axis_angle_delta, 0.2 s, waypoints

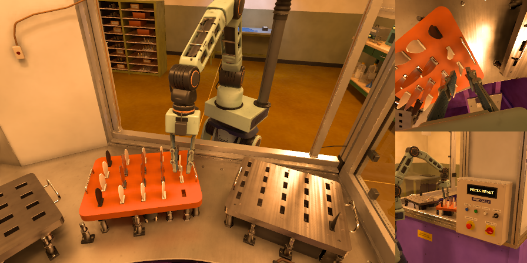R 553 153 158, 15 9 -98, -55 84 0, 30. Base. Camera 946 520 637, -66 -52 -54, -63 77 3

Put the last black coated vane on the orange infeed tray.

position: -0.5 1.5 2.8; rotation: 0.28 -0.32 -0.90 1.7
base: 0.0 0.0 0.0
